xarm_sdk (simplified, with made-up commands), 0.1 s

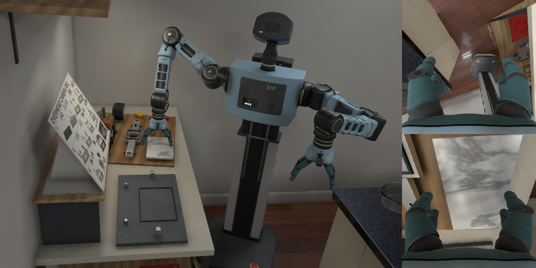R 147 -459 59, -1 0 -100, -36 93 0, 112, tips 19 -70 129, 19 69 129, -19 69 129, -19 -69 129. L 517 265 284, 0 0 -100, 0 -100 0, 112, tips 19 66 131, 19 -66 131, -19 -66 131, -19 66 131. Base. Camera 1672 181 978, -86 -24 -46, -31 95 9
right.set_servo_cartesian([146.8, -459.4, 59.1, 179.8, -0.3, -159.2])
right.set_gripper_position(850)
right.move_thumb(18.6, -69.8, 128.6)
right.move_index(18.6, 68.6, 129.3)
right.move_middle(-18.6, 69.1, 128.9)
right.move_ring(-18.6, -68.7, 129.1)
left.set_servo_cartesian([517.0, 265.1, 284.1, -180.0, 0.1, 0.0])
left.set_gripper_position(850)
left.move_thumb(18.6, 66.1, 131.0)
left.move_index(18.6, -66.1, 131.0)
left.move_middle(-18.6, -66.1, 131.0)
left.move_ring(-18.6, 66.1, 131.0)
base.move(0.0, 0.0, 0.0)

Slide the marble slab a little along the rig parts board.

right.set_servo_cartesian([144.2, -454.7, 58.6, 179.8, -0.3, -159.2])
right.move_thumb(18.6, -82.9, 120.6)
right.move_index(18.6, 82.6, 120.3)
right.move_middle(-18.6, 83.1, 120.9)
right.move_ring(-18.6, -82.7, 120.1)
left.set_servo_cartesian([517.0, 265.0, 284.2, -180.0, 0.1, 0.0])
